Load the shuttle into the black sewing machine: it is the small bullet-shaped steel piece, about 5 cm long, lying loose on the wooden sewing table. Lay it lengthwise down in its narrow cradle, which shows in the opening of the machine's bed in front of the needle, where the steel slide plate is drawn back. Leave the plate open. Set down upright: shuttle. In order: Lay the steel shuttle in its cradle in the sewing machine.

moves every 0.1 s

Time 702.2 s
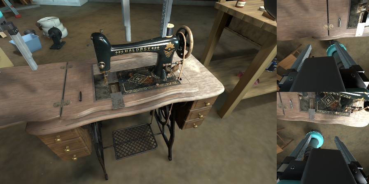C545 R506539337500600500597500525080e561509311 L419558329500600500597500524080e400525270

L500500500500500500460
L501501501500500500460
L502504502501500500460
L504508504502500501465e498499496
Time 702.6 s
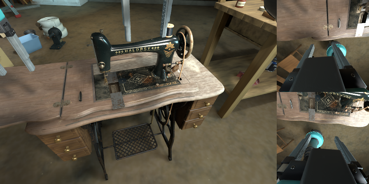C545 R506539337500600500597500525080e561509311 L420559330500600501597500524054e400526271

L506511505504500501500e496495496
L509514508505500501500e496498494
L511518509506500501500e498504499
L513521511506500502500e499508499
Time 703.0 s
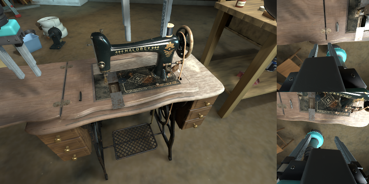C545 R506539337500600500597500525080e561509311 L424565333498600508597500524033e399526269

L514522512507500502500
L515525513508500502500
L515526514508500502500
L516527514508500502500
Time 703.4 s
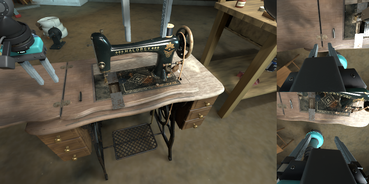C545 R506539337500600500597500525080e561509311 L430577339495598519597501525033e400531270

L516527514509500502500
L516527513509500502500
L516525512508500502500
L515522512507500502500
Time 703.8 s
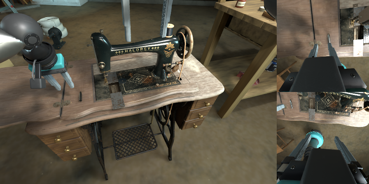C545 R506539337500600500597500525080e561509311 L437588344492595531597500525033e402537271

L513521511507500502500
L510519510506500501500
L509516508505501501500
L507511506504500501500
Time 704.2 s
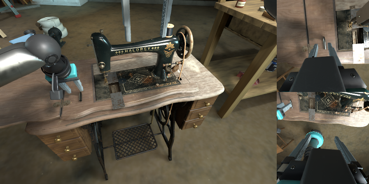C545 R506539337500600500597500525080e561509311 L441595348490592539597500524033e405543272

L504507504503500501500
L502504502
L501502501
hold
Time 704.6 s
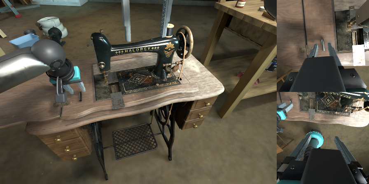C545 R506539337500600500597500525080e561509311 L443597349490591541597500524033e405544273

hold
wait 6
L500502500500500500494
L499504501
L499507501
